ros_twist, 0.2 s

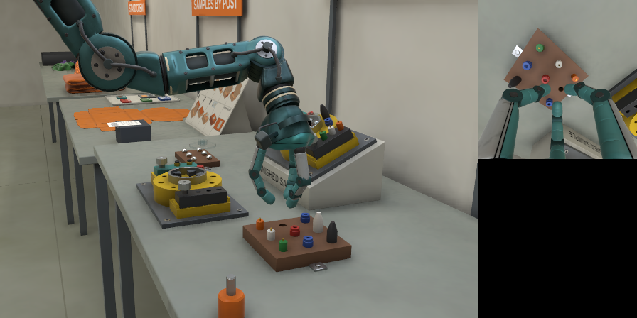R 341 -385 90, 0 1 -100, 49 87 1, 28, tips 0 -22 152, 19 11 152, -20 11 153. Base. Camera -462 -737 400, 84 46 -27, 48 -88 0

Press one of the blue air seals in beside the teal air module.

twist: {linear: {x: -0.118, y: -0.197, z: -0.050}, angular: {x: 0.00, y: -0.01, z: -0.02}}
gripper: {position: 0.028}
thumb: {thumb_x: 0.000, thumb_y: 0.000, thumb_z: 0.000}
index: {index_x: 0.000, index_y: 0.000, index_z: 0.000}
middle: {middle_x: 0.000, middle_y: 0.000, middle_z: 0.000}
cmd_vel: {linear: {x: 0.000, y: 0.000}, angular: {z: 0.00}}
